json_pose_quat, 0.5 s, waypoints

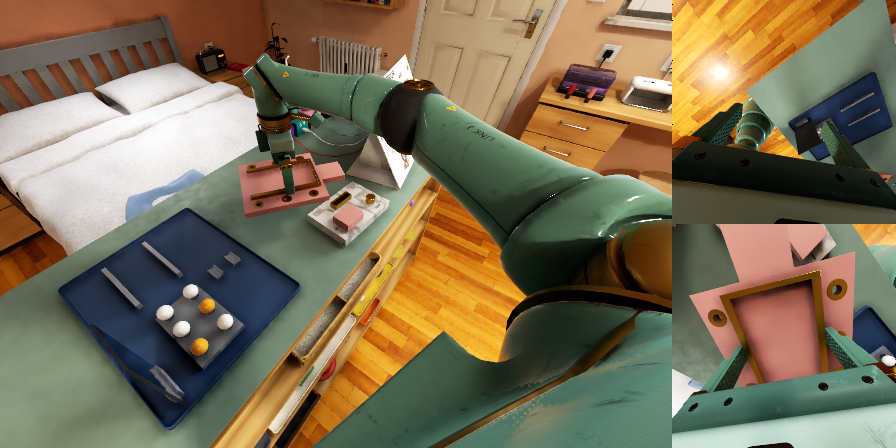R 625 -263 174, 0 -1 -100, -95 31 0, 108. L 371 369 393, 1 0 -100, 87 -50 0, 110. Base. Head -36 47. Camera 117 -47 578, 55 -40 -73, -59 -81 0
{"right": {"position": [0.625, -0.263, 0.174], "rotation": [0.003, 0.588, -0.809, 0.002], "gripper": 0.108}, "left": {"position": [0.371, 0.369, 0.393], "rotation": [0.000, 0.865, 0.502, 0.003], "gripper": 0.110}, "base": [0.000, 0.000, 0.000], "head": [-0.627, 0.821]}

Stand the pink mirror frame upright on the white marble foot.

{"right": {"position": [0.598, -0.334, 0.198], "rotation": [-0.165, 0.273, -0.948, 0.009], "gripper": 0.097}}
